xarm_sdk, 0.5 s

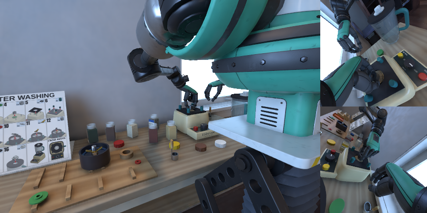R 540 -271 150, 12 24 -96, 42 87 26, 10, tips 15 35 124, 21 59 125, 4 60 125, -12 60 122, -27 62 109. L 521 -114 122, 0 1 -100, -1 100 1, 13, tips 15 -27 124, 15 -66 125, 7 -45 63, -10 -43 56, -22 -41 51. Base. Camera -214 372 343, 90 -36 -24, -38 -92 -3
right.set_servo_cartesian([539.6, -271.1, 150.1, 164.7, 0.1, 154.0])
right.set_gripper_position(85)
right.move_thumb(15.2, 34.7, 124.4)
right.move_index(20.8, 59.0, 125.3)
right.move_middle(3.8, 59.6, 125.3)
right.move_ring(-12.3, 59.8, 122.0)
right.move_little(-27.2, 61.6, 109.2)
left.set_servo_cartesian([521.3, -114.2, 121.9, 179.5, -0.1, -179.7])
left.set_gripper_position(118)
left.move_thumb(15.3, -27.2, 124.1)
left.move_index(14.8, -66.1, 125.2)
left.move_middle(6.8, -45.2, 62.8)
left.move_ring(-10.5, -43.0, 55.6)
left.move_little(-21.8, -41.5, 50.6)
base.move(0.0, 0.0, 0.0)

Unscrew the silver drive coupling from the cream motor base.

right.set_servo_cartesian([539.4, -270.9, 150.2, 164.7, 0.1, 154.0])
right.set_gripper_position(86)
right.move_thumb(15.1, 34.7, 124.5)
right.move_index(20.8, 59.1, 125.0)
right.move_middle(3.8, 59.4, 125.0)
right.move_ring(-12.4, 59.8, 122.1)
right.move_little(-27.3, 61.5, 109.2)
left.set_servo_cartesian([521.4, -113.6, 122.5, 179.4, -0.2, -160.0])
left.set_gripper_position(0)
left.move_thumb(15.4, -36.7, 121.4)
left.move_index(16.3, -55.4, 122.4)
left.move_middle(6.8, -45.2, 62.7)
left.move_ring(-10.7, -43.4, 55.5)
left.move_little(-21.4, -41.5, 50.5)
